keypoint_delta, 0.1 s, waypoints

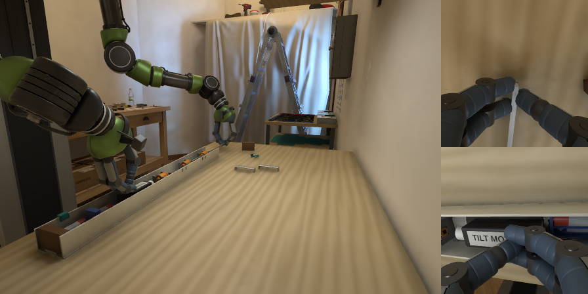R -194 197 495, 11 96 28, -36 30 -88, 0, tips 0 0 142, 12 -1 144, -12 -1 144. L 17 216 1032, 0 100 0, 93 0 -37, 0, tips 0 9 144, 12 -7 146, -12 -7 146. Base. Camera 246, 0 22 97, 100 0 0

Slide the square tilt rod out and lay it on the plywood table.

R501509502498501496498500496t500518489i500487493m500486492 L500500499504501498496501502t500501500i500499500m500499500 B500500500
